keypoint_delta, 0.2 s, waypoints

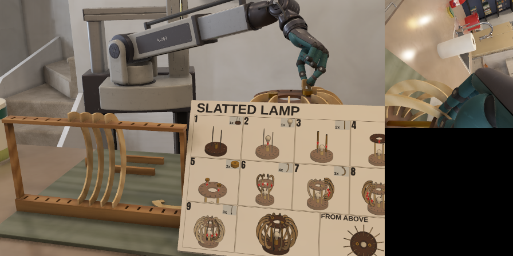R 296 233 1114, -27 87 -40, 78 -4 -62, 0, tips 16 41 122, 23 56 121, 6 56 122, -8 29 63, -17 31 56. Base. Camera 1412, -1 30 95, 100 3 0

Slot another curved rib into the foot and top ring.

R502502499498500502498501502t501510495i499495498m500495498r500500499l500500500 B500500500
